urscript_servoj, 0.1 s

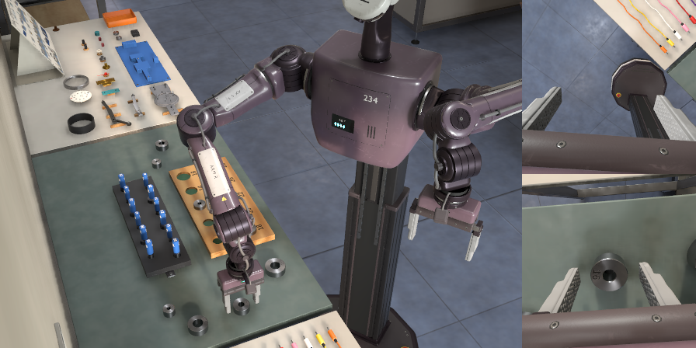R joints 75 28 -103 81 -68 -10 88, 490 -131 12, 0 0 -100, 82 -58 0, 69. L joints 162 47 -147 108 -84 41 130, 429 323 400, 0 0 -100, 0 -100 0, 110. Torso joints 879. Base. Camera 1445 519 1350, -67 -41 -62, -51 86 -1
servoj([1.3113, 0.4887, -1.8040, 1.4131, -1.1814, -0.1727, 1.5328]) # right
rq_move(94) # right
servoj([2.8282, 0.8265, -2.5585, 1.8838, -1.4677, 0.7088, 2.2610]) # left
rq_move(0) # left
set_torso([0.879])
set_base([0.000, 0.000, 0.0000])

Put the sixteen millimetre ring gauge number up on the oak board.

servoj([1.2974, 0.4851, -1.8094, 1.4000, -1.1644, -0.1799, 1.5225]) # right
rq_move(108) # right
servoj([2.8294, 0.8274, -2.5586, 1.8851, -1.4682, 0.7087, 2.2612]) # left
set_base([0.000, 0.000, 0.0002])
